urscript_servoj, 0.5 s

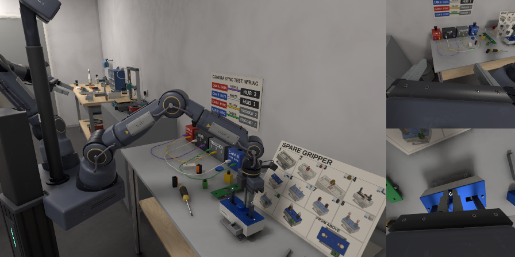R joints 51 41 -19 59 4 64 152, 317 -700 952, -1 1 -100, -59 -81 0, 8. L joints 25 -31 -29 113 38 86 77, 250 340 1284, 69 -58 -43, -66 -75 -5, 110. Torso joints 590. Base. Camera -452 -1004 1497, 77 56 -30, 59 -81 0
servoj([0.8856, 0.7228, -0.3374, 1.0369, 0.0671, 1.1094, 2.6451]) # right
rq_move(237) # right
servoj([0.4392, -0.5435, -0.5008, 1.9650, 0.6566, 1.5023, 1.3389]) # left
rq_move(0) # left
set_torso([0.590])
set_base([0.000, 0.000, 0.0000])

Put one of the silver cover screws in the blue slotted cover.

servoj([0.8846, 0.7232, -0.3377, 1.0362, 0.0666, 1.1108, 2.6449]) # right
rq_move(202) # right
